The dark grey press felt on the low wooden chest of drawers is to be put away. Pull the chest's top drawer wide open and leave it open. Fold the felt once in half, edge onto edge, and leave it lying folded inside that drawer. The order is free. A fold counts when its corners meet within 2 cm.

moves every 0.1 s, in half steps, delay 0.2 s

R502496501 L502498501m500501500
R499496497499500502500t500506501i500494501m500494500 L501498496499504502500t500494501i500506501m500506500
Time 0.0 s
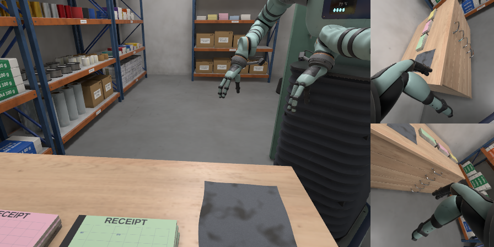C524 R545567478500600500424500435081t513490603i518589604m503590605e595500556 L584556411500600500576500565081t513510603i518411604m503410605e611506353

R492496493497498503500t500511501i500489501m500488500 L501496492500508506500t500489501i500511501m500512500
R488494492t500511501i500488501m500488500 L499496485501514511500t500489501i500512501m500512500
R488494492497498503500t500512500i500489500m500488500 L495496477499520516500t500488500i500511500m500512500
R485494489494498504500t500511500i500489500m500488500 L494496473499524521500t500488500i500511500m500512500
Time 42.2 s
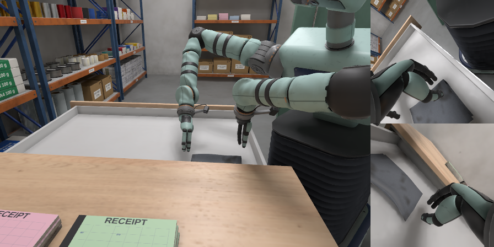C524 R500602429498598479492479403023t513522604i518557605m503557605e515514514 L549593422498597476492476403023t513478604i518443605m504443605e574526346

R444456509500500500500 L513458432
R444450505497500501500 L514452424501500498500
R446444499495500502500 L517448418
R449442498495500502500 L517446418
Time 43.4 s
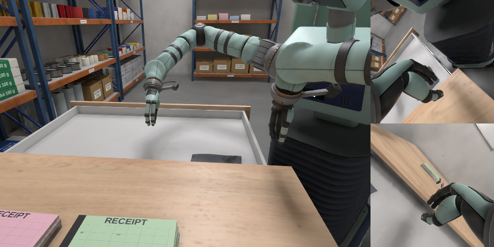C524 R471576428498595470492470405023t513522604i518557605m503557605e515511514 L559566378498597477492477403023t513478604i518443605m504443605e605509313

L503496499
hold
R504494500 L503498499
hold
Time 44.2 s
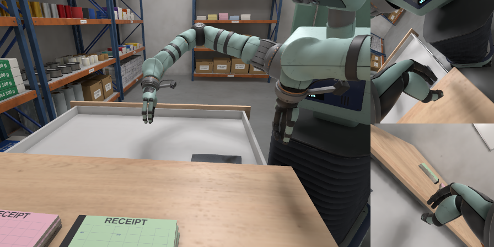C524 R469575427497595469492469405023t513522604i518557605m503557605e515511513 L559564375499597477492477403023t513478604i518443605m504443605e607508312

hold
hold
hold
hold
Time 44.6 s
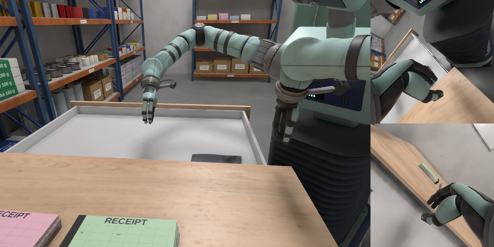C524 R469575427497595469492469405023t513522604i518557605m503557605e515511513 L559564375499597477492477403023t513478604i518443605m504443605e607508312

done
